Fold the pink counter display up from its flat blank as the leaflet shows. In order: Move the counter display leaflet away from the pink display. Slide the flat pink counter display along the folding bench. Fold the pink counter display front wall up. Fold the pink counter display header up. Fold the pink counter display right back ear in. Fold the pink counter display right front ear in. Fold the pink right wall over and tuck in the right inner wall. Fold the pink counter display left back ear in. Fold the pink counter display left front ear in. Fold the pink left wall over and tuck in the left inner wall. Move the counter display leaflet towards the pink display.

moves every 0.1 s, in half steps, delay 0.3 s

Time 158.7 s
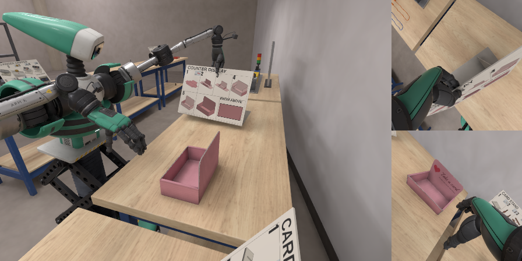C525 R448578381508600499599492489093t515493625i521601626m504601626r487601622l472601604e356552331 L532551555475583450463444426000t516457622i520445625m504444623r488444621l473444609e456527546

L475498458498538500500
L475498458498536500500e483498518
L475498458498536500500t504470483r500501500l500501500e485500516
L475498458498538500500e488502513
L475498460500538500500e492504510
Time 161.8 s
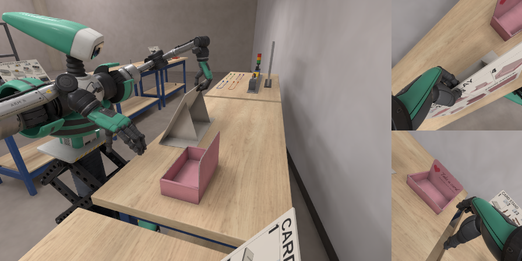C525 R448578381508600499599492489093t515493625i521601626m504601626r487601622l472601604e356552331 L502565512447583517421444526000t516457622i522446625m504445624r488444622l473446609e445535562

L500496500499500494500t500499499i500500499m500499499l500499500
L500496500499500494500t500499499r500499500
L500496500499500494500t500506499i500494500m500493500r500493500l500494500
L500496500497500495500t499506500i499495500m500495501r500495500l500494500
L500498500497500495500t499513501i499490500m500491501r500491500l498488500
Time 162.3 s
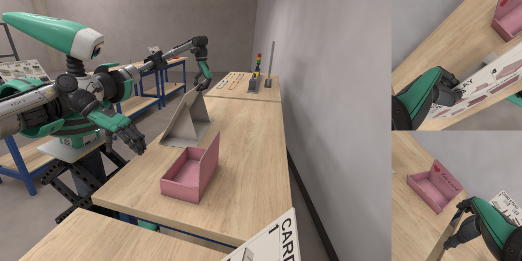C525 R448578381508600499599492489093t515493625i521601626m504601626r487601622l472601604e356552331 L502565512451585517419448526001t516460623i522444625m503443624r488443622l473445609e444535563

L502494500t499507502i499495501m500496502r500496500l500493500
L510476498499500496500t499508502i500494501m500494501r500493500l500492500
L521454493499500494500t500504501r500497500
L528440490499500494500t500505500i500495500m501495500r500495500l500494500e513464475
L530434487499500494500t500502500i500499500m501499500r500499500l500499500e516458468
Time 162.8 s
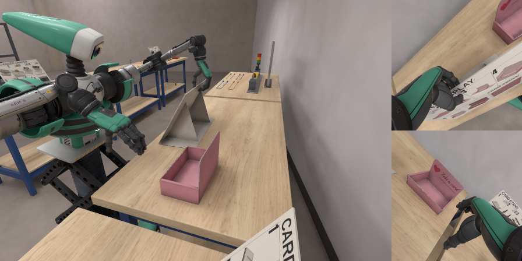C525 R448578381508600499599492489093t515493625i521601626m504601626r487601622l472601604e356552331 L502564512455588515416452527020t515470623i521435625m503435625r488435621l472434609e443536565

L527434490498500492500t500505500i500496500m500496500r500496500l500496500e514464470
L519442494t500502500i500498500m500498500r500498500l500498500e509474476
L509458496497500495500t500506500i500495500m500495500r500495500l499494500e505482485
L500474500t500502500i500498500m500499500r500498500l499498500
L495480503499500496500t500506500i500495500m500495500r500494500l500494500
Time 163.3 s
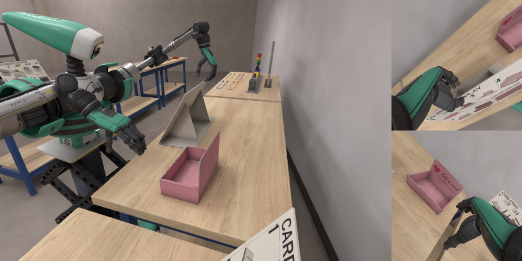C525 R448578381508600499599492489093t515493625i521601626m504601626r487601622l472601604e356551331 L510548510460591514414458528031t515476624i521430625m504430625r488430622l473428609e447528558

L491480504t500502500i500498500m500498500r500498500l500499500
L489482504500502498500t500506500i500494500m500494500r500494500l500494500
L488482503499502496500t500502500i500499500m500499500r500499500l500499500
L488480503t500507500i500494500m500494500r500494500l500494500
L489480504500500498500t500502500i500499500m500499500r500499500l500499500
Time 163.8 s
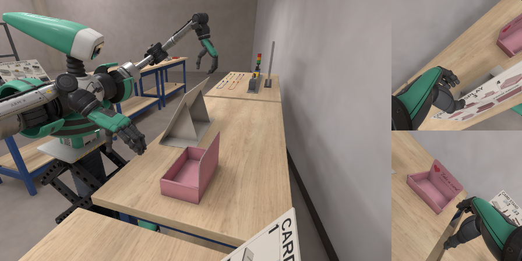C525 R448578381508600499599492489093t515493625i521601626m504601626r487601622l472601604e356552331 L510540510463592512412461529043t515482624i521424625m504424625r487423622l473421610e446525556

L489482504500500498500t500507500i500493500m500493500r500494500l500494500
L486482503499500496500t500501500i500498500m500498500r500498500l500499500
L486480503t500506500i500493500m500493500r500493500l500494499
L489482504500500498500t501505500
L494488501
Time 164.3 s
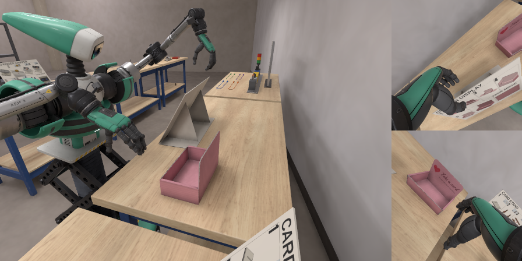C525 R448578381508600499599492489093t515493625i521601626m504601626r487601622l472601604e356552331 L507535511466593512411464529056t515489625i521418626m504418626r487417622l472414610e445525558

L498496500
Lt500501500l500499500
hold
hold
hold
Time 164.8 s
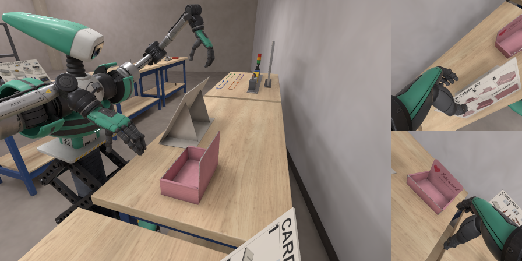C525 R448578381508600499599492489093t515493625i521601626m504601626r487601622l472601604e356552331 L505532511468594512411466530067t515494625i521412626m504412625r487412622l472410609e444524558

hold
hold
hold
hold
hold
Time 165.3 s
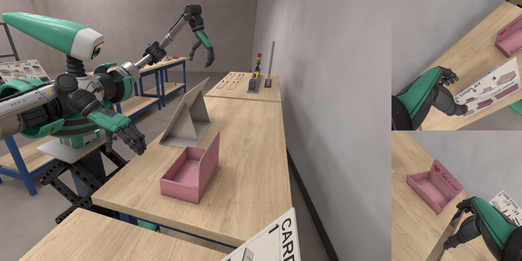C525 R448578381508600499599492489093t515493625i521601626m504601626r487601622l472601604e356552331 L505532511467594512411465530067t515495625i521412626m504412625r487412622l472409609e444524558

hold
hold
hold
hold
hold
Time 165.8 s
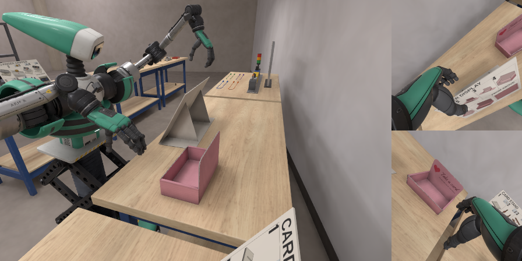C525 R448578381508600499599492489093t515493625i521601626m504601626r487601622l472601604e356552331 L505532511467594512411465530067t515495625i521412626m504412625r487412622l472409609e444524558

done
